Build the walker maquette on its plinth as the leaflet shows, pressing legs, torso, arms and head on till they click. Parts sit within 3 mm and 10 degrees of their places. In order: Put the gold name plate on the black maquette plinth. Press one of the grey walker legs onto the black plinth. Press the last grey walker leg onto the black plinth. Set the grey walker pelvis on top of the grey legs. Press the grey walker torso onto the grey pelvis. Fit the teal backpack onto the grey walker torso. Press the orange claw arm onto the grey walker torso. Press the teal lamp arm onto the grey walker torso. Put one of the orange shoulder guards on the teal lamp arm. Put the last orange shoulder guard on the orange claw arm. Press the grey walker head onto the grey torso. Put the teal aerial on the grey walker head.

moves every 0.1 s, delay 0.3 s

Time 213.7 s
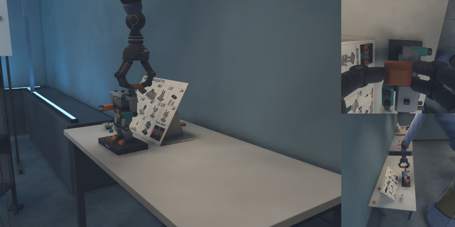C513 R463545572499600500418499443037t500470658i515529660m485530659e429366522

hold
hold
R498500499500501500500
R498502498500502500500t500506497m500496499
hold
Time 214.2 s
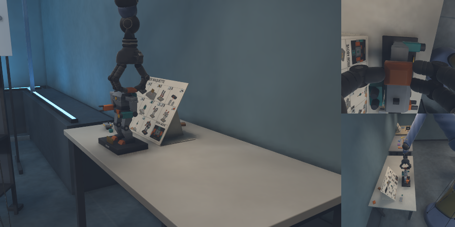C513 R459549571497600500418498443037t500470658i515529660m485530659e430367522

hold
hold
hold
R498499500
R499500501
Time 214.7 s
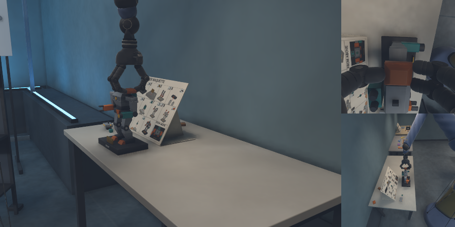C513 R459549571497600500417498444037t500470658i515530660m485530660e431368521

hold
R499499500
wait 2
R499501500
R499505499
R499507499
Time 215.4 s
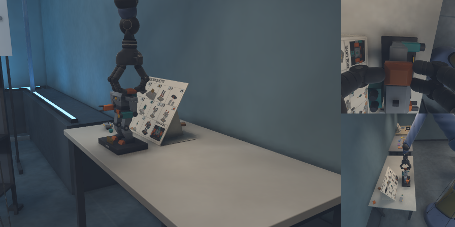C513 R458550571497600500417498444037t500470658i515530660m485530660e431368522

R499507500
hold
R499500500
hold
hold
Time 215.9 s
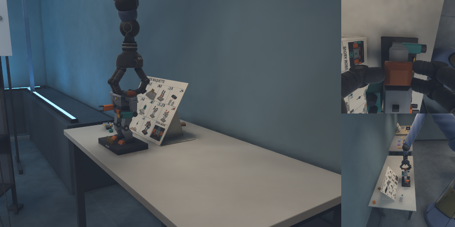C513 R459553571497600500417498444037t500470657i515530660m485530660e433370522

hold
hold
R499500500
hold
hold
R499499500t500507497i500494499m500494499
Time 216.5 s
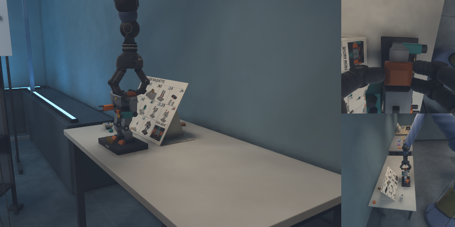C513 R459553571497600500417498444037t500470657i515530660m485530660e433371522

R499498500
Rt500502499i500498499m500498499
Rt500499500i500501500m500501500
Rt500497500i500502499m500502499
Rt500496501i500503500m500503500
Rt500496501i500504501m500504501
